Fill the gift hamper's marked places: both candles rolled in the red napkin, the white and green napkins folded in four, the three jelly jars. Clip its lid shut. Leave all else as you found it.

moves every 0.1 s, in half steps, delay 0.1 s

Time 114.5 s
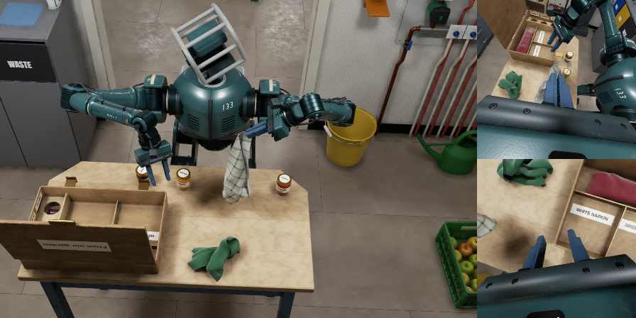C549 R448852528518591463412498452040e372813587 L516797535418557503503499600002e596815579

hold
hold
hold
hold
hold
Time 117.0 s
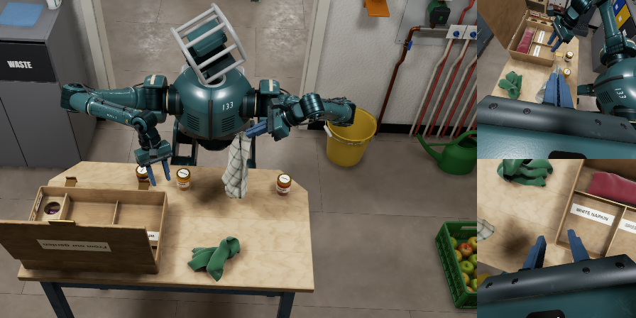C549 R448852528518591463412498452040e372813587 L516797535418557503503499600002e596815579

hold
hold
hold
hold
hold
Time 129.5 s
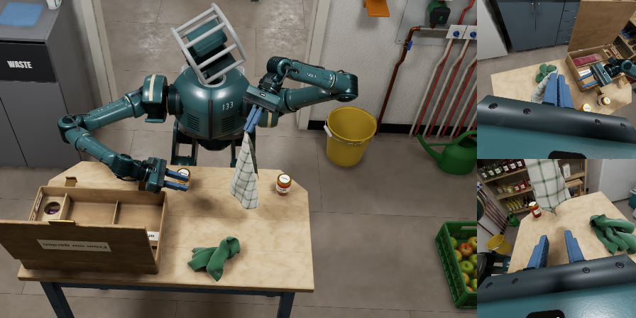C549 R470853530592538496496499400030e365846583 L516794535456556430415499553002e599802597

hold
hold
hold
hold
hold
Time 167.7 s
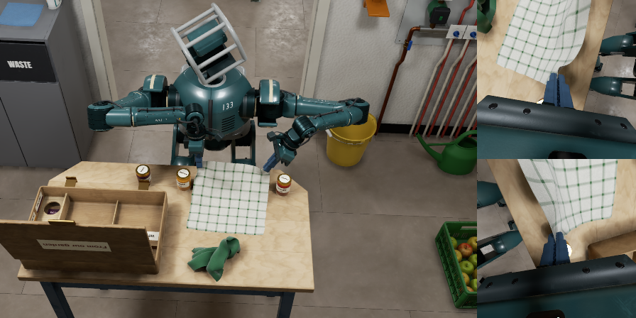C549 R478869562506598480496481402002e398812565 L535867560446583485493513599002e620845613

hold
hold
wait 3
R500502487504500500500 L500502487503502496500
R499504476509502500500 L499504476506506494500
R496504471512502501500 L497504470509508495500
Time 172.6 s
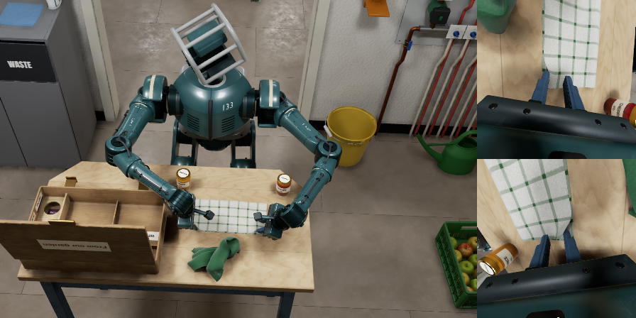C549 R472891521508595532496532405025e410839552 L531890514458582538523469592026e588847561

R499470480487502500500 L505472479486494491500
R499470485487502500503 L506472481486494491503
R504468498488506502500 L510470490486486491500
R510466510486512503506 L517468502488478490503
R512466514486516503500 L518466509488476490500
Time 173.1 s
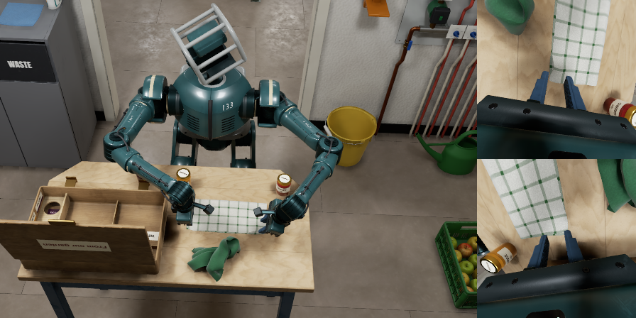C549 R472883518507598519491520402032e409832554 L533882510462590524511479597032e591842563

R512466514488518502500e491468509 L518466509488474490500
R512466514488516502500e492466511 L518466509491474491500
R515466515488516502505e497468511 L519466510491474491505
R515466515488516504500 L518466509490476490500
R513466516488516504503 L519462506488476490503
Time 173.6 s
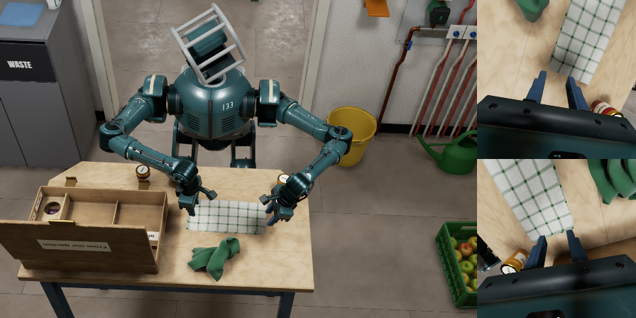C549 R476875521507600507477508403037e407825556 L537874513466594507488488598037e597838570

R512466514488516502500 L520462508488476490500
R510468515489516501500 L518468509491476491500
R506480511494510501500 L510482506494486494500
L504494503
L500500500500500500500
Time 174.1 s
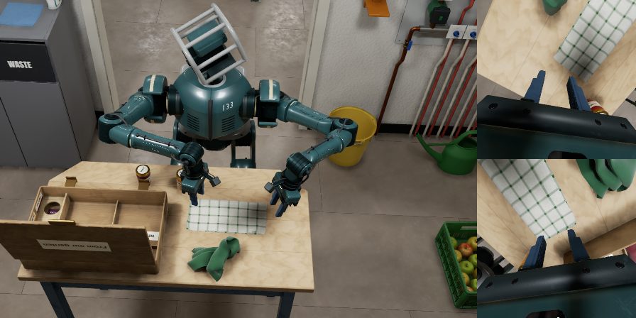C549 R479866524505600496464498407040e407819558 L542865515474596492467499594040e601834575

hold
R502500499500502500505 L500500500
R511506499501514502500 L505498502499498503500
R522510499501526502504 L512496505498494505500
R528512501501532502500 L515494508498494505500e516496521
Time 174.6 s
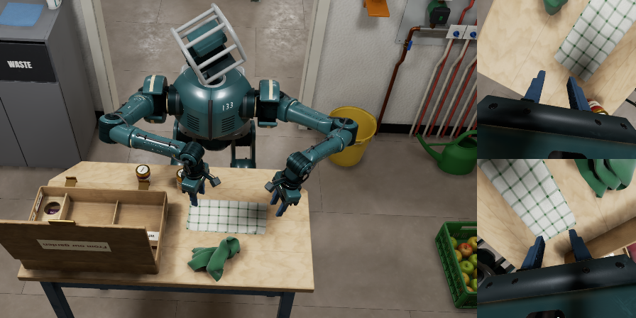C549 R479867524504600496460498409045e408819558 L542865515474596492467499594040e602834576

R528514501503532501500 L515492508498494505500
R528514501503532501500 L514490509497494506500
R529516503501532502504e530492497 L515494508497494506500
R529514503501534502500 L514494506497494506500
R528512501501534502500 L514492506499494507500
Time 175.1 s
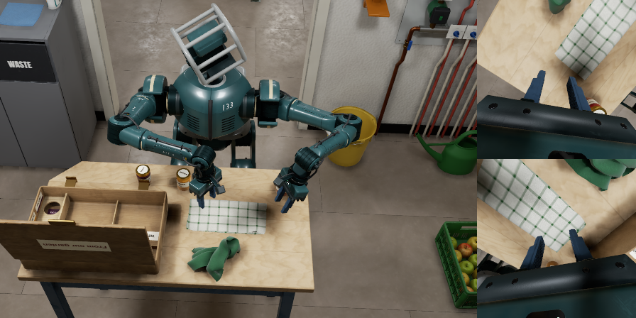C549 R487871524501600497434499425048e416818557 L547863517469594487461499592040e606834581

R526514502503532501500 L513492507499494507500
R526514502503532501504 L513492507497494506500
R525512500501532502500 L514492506497494506500
R525512500501532502500 L514492506498492505500
R528512501501532502500 L514494506498492505500
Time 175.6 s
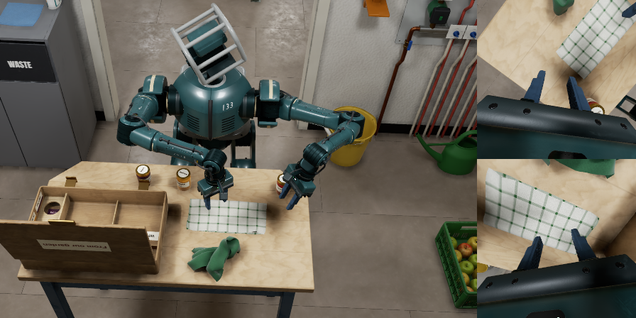C549 R495875524499600499412498452052e425818555 L551861519463591483455499589040e610836587

R529514503503532501500e532496501 L514492506497494506500
R524524503503532501500 L513494507497498506500
R517534502500532500505 L511496508497500506500
R513540502500532500500 L512496505497500506500
R514540501500532500500 L512496505497500506500
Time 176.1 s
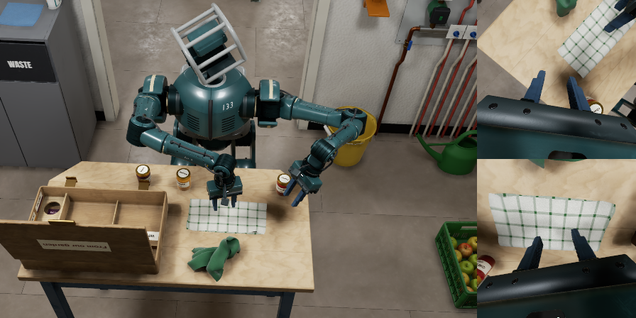C549 R500880524498600501403498478055e431818555 L554859520459589479452499588040e613838592

R514540501499530498497 L513498507497500506500
R512536501498528501500 L511498508497500506500
R507522501500518500500 L506498503
hold
hold
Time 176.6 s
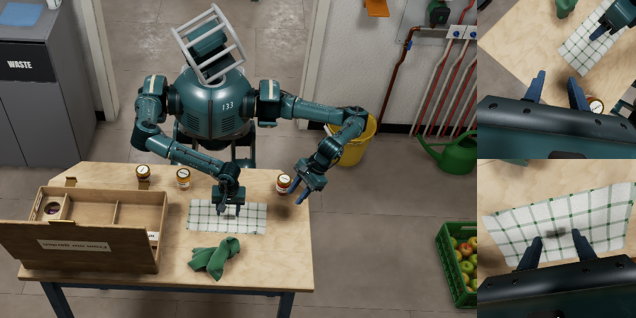C549 R503890525498600501400498503054e434822554 L557858522455586477452499588040e615839596

hold
hold
R500500500
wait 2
R499508503
R499516507
R499520507498502501500
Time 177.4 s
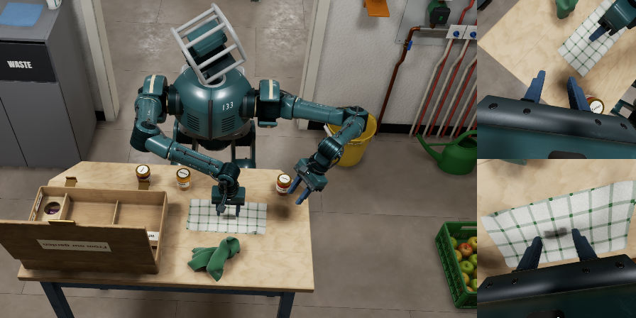C549 R503891525498600501400498503054e434823554 L557858522455586477452499588040e615839596

R498520505
R497518506
R498516505e500500500
R499510503
hold
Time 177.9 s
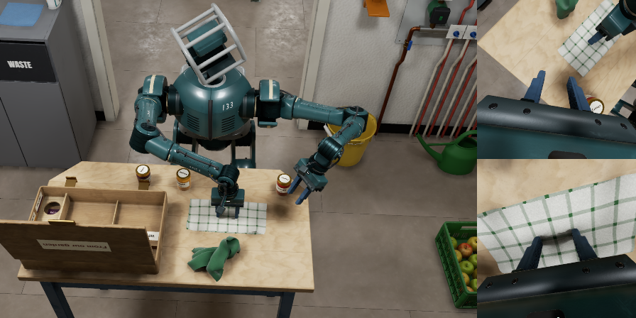C549 R503896527498600500400498504054e433824553 L557858522455586477452499588040e615839596

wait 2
R500504500
R500506500
R500508500
R501508502
R500510500 L500500500
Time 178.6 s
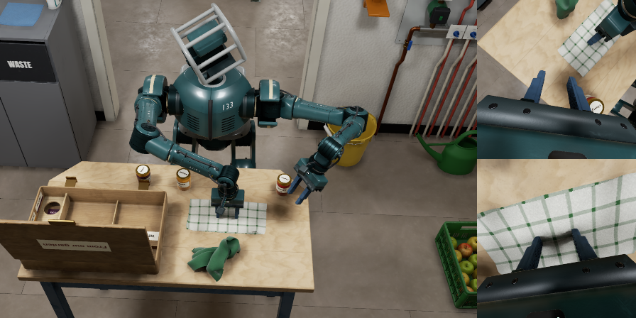C549 R503896527498600500400498504054e434824553 L557858522455586476452499588040e615839596

R500508500501500502494
hold
hold
R498508501
R498508501500500500495
hold
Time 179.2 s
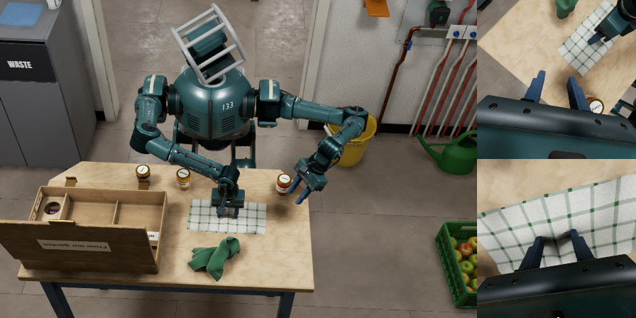C549 R503896527498600500400498504048e434824553 L557858522455586477452499588040e615839596

hold
hold
R500508500501500502494
hold
hold
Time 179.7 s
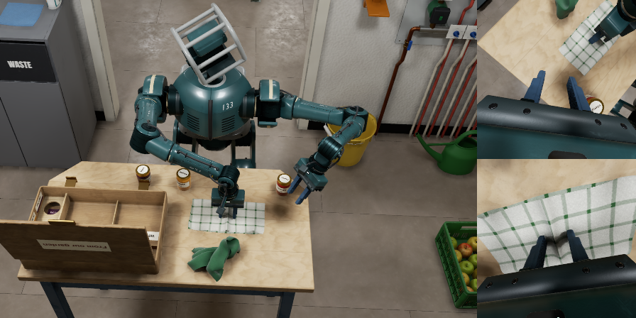C549 R503896527498600501400498504038e434824553 L557858522455586476452499588040e615839596

R498508501
R498508501500500500494
hold
R498506501501500502494
hold
R500508500
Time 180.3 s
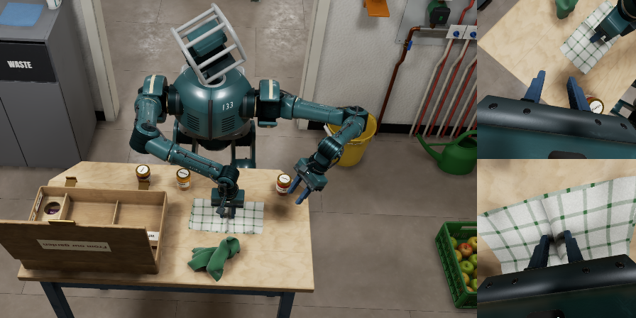C549 R503896527498600501400498504026e434824553 L557858522455586477452499588040e615839596

hold
R500508500500500500495
hold
R498508501
hold
R498508501500498500494
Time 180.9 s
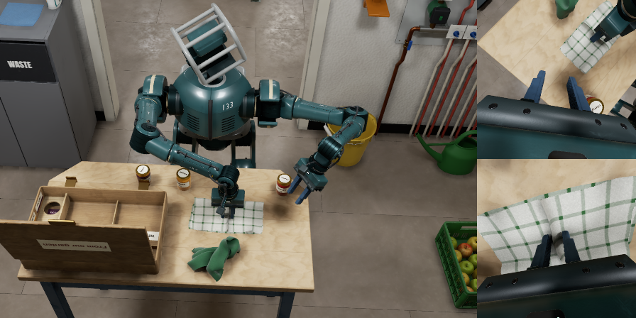C549 R503896527498600501400498505022e434824553 L557858522455586477452499588040e615839596

hold
R500508500501500502500
hold
R500508500500500500494
hold
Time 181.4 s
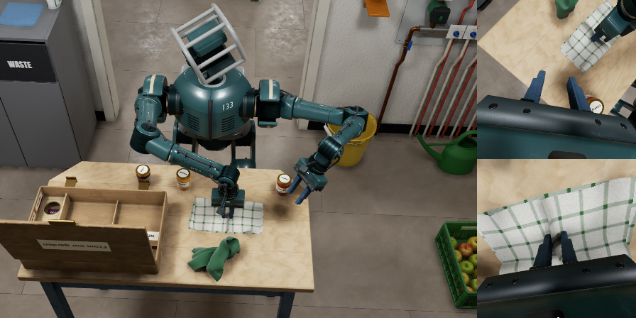C549 R503896527498600501400497504016e434824553 L557858522455586477452499588040e615839596

R498508501500500500497
hold
R500506500501500502497
hold
R498508501
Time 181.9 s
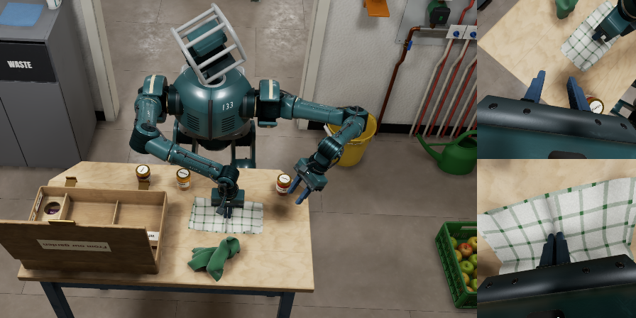C549 R503896527498600501400498504002e434824553 L557858522455586477452499588040e615839596

hold
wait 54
R498498501
R498494501
R498488501
R498484501
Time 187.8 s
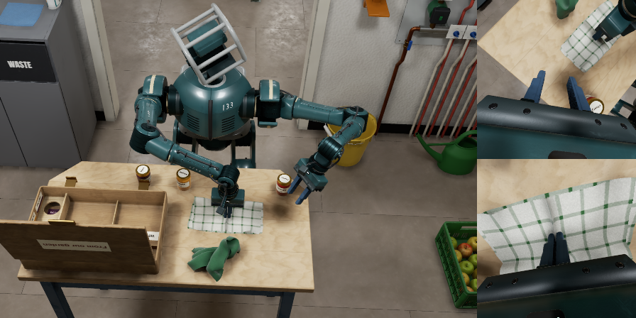C549 R503896527497600501400497504002e434824553 L557858522455586477452499588040e615839596

R498484501
R500484500
R500484500
R500484500
R500484500
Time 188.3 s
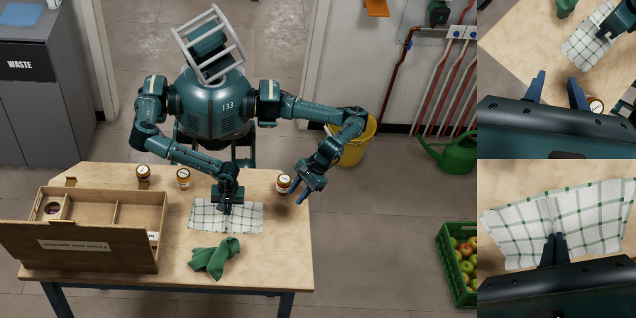C549 R502892527497600501400497504002e433822554 L557858522455586477452499588040e615839596

R502484499
R502484499502498499500
R501484502
R500490500
R500496500
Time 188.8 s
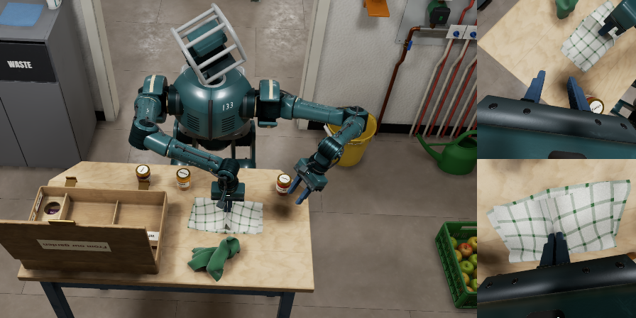C549 R503887527498600501400498503002e433820554 L557858522455586477452499588040e615839596

hold
hold
R500506500
R499510498
R499512498
R499510498
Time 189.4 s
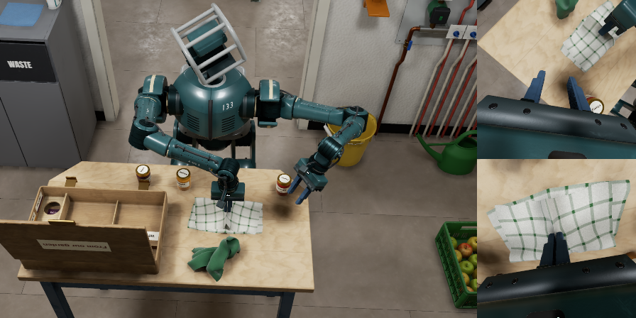C549 R503888527498600501400498503002e433821554 L557858522455586477452499588040e615839596

R499510498
R500510500
R502510499498502501500
R501510497
R499510498
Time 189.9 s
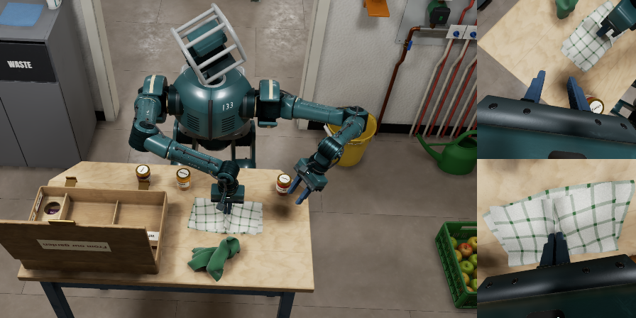C549 R503890527497600501400497504002e433822554 L557858522455586477452499588040e615839596

R500510500
R500510500e503498501
R500512500
R500510500
R500510500
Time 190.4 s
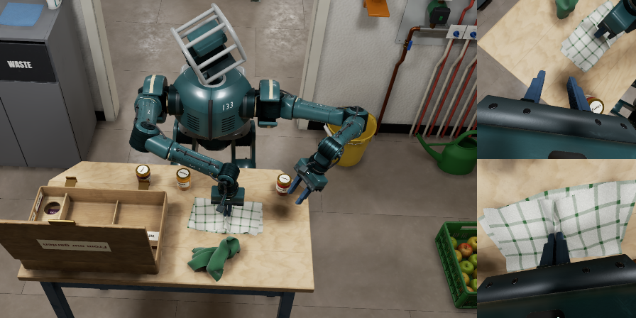C549 R503893527497600501400497504002e433823554 L557858522455586477452499588040e615839596

R500510500
R500510500
hold
hold
hold
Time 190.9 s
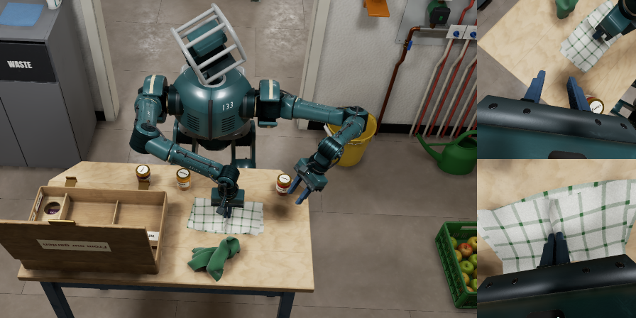C549 R503896526497600501400497504002e434824553 L557858522455586477452499588040e615839596

hold
R500502500
hold
R500504500
hold
R500504500
R500502500499500498505
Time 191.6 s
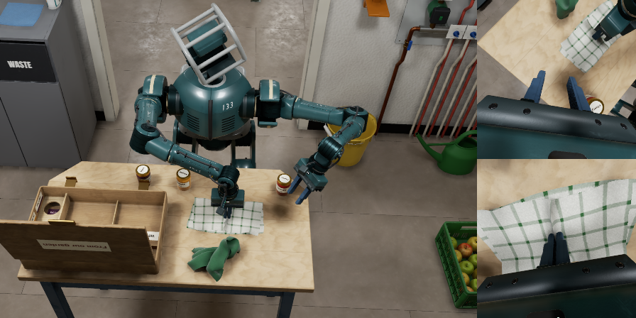C549 R503896527497600501400497504002e434824553 L557858522455586477452499588040e615839596

R500498500
R500496500500500500506
R500498500
R500502500500500500504
hold
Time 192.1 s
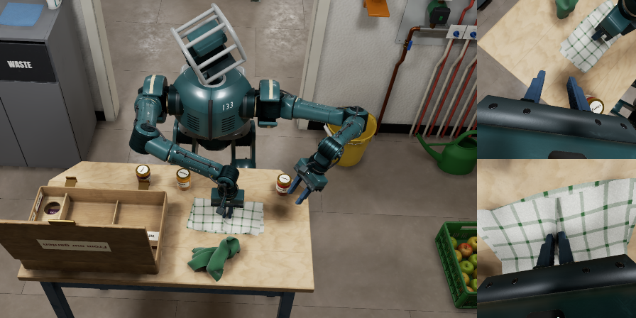C549 R503896527498600501400498504013e433824553 L557858522455586477452499588040e615839596

R500504500500500500505
hold
R500504500500500500505
hold
R500502500500500500505
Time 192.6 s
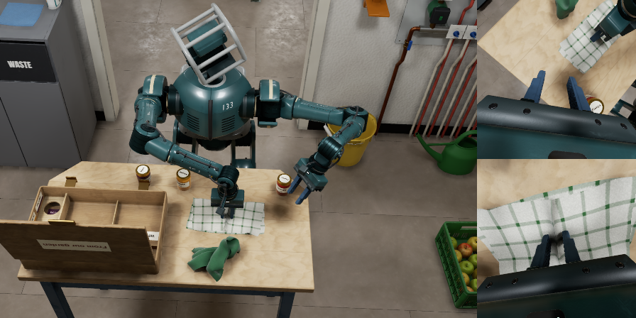C549 R503896527498600501400498504023e433824553 L557858522455586477452499588040e615839596

hold
R500504500500500500505
hold
R500502500500500500504
hold
